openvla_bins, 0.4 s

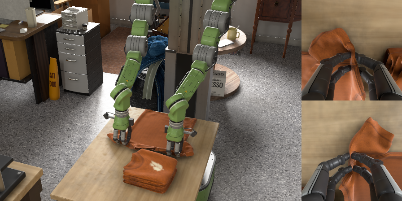R -128 190 1668, -1 86 51, 33 -48 82, 0, tips 19 -9 144, 18 5 143, -18 9 144, -18 -6 143. L 106 233 1603, -1 86 51, -33 48 -82, 0, tips 18 8 145, 18 -8 144, -18 -7 144, -18 8 144. Base. Camera 1024, 1 -86 -50

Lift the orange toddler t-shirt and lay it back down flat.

128 128 128 127 128 129 0 128 128 128 128 128 128 128 128 128 128 128 128 128 128 128 128 128 128 0 128 128 128 128 128 128 128 128 128 128 128 128 128 128 128
